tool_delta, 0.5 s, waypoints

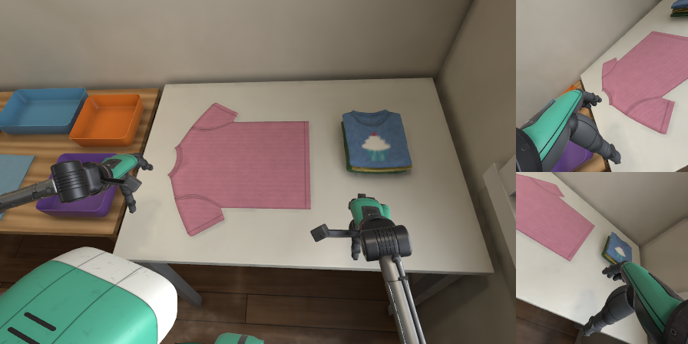R 155 713 295, 0 100 0, 13 0 99, 96, tips 15 -12 123, 21 106 124, 4 106 125, -13 107 122, -28 104 102. L -349 666 407, 0 100 0, -13 0 -99, 96, tips 15 12 123, 21 -106 124, 4 -106 125, -13 -107 122, -28 -104 102. Base. Camera 1642, -8 84 54, 100 9 0

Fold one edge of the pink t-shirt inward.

R500501501500500500500 L500499501500500500500 B553425501
